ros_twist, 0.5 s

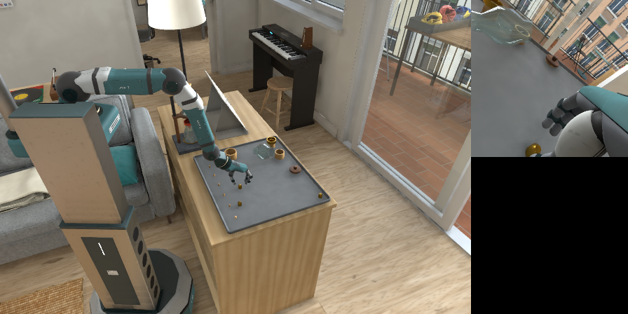R 183 -566 48, 1 -5 -100, 18 -98 5, 38, tips 15 20 124, 21 73 125, 4 73 125. Base. Camera -968 -638 1094, 79 6 -62, 5 -100 -4

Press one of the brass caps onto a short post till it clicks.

twist: {linear: {x: -0.005, y: 0.003, z: -0.040}, angular: {x: 0.00, y: 0.00, z: 0.00}}
gripper: {position: 0.038}
thumb: {thumb_x: 0.000, thumb_y: 0.000, thumb_z: 0.000}
index: {index_x: 0.000, index_y: 0.000, index_z: 0.000}
middle: {middle_x: 0.000, middle_y: 0.000, middle_z: 0.000}
cmd_vel: {linear: {x: 0.000, y: 0.000}, angular: {z: 0.000}}
